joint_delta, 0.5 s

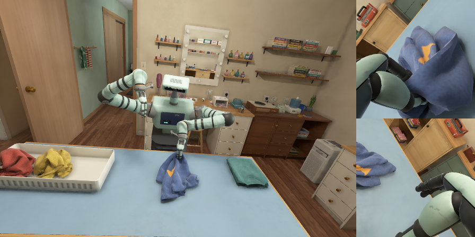R joints 118 81 -45 113 150 -129 96, 438 -199 1153, -8 -3 -100, 96 26 -9, 81, tips 13 -10 103, 18 89 104, 3 90 105. L joints 116 50 -92 131 83 -98 139, 472 39 870, 9 -1 -100, -99 8 -9, 0, tips 12 -31 105, 18 -42 106, 4 -43 106. Torso joints 132. Base. Camera 1306 -98 1514, -91 11 -41, 7 99 11

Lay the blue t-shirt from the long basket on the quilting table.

Rt500500500i500500500m500500500 L495500499498495503498500t502491497i499502498m500499498
